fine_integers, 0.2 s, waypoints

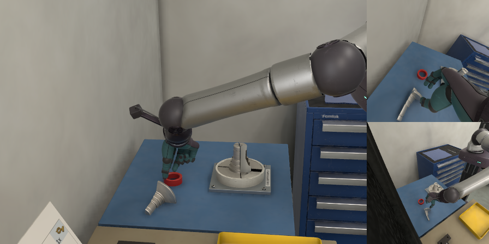R 605 -6 96, 24 -9 -97, -34 -94 0, 30, tips 15 24 125, 23 69 126, 6 70 125, -10 40 66, -22 39 59. Base. Camera 576 1156 690, -1 -93 -37, -100 2 -3
60480,-633,9557,30236,-5293,3913,3007,1534,2444,12471,2349,6939,12564,620,6962,12543,-1017,4002,6578,-2158,3920,5948,0,0,0

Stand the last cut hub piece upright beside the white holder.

60700,-718,8789,30235,-5295,3909,2218,1534,3144,12371,2350,6639,12464,620,6662,12443,-1017,4002,6478,-2058,3920,5848,3,0,0
